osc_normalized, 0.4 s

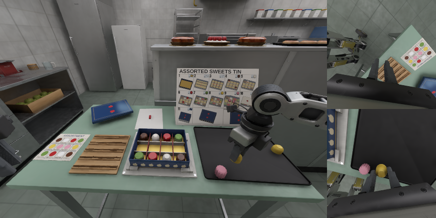R 347 -282 932, 0 0 -100, 38 -92 0, 32. L 308 310 1032, 0 0 -100, 94 34 0, 16. Base. Camera 129 -9 1270, 84 -9 -54, -10 -99 0

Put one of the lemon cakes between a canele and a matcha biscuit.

[0.157, 0.481, 0.169, 0.002, -0.006, 0.267, 0.42, 0.000, 0.000, 0.000, 0.000, 0.000, 0.000, 0.71, 0.000, 0.000, 0.000]
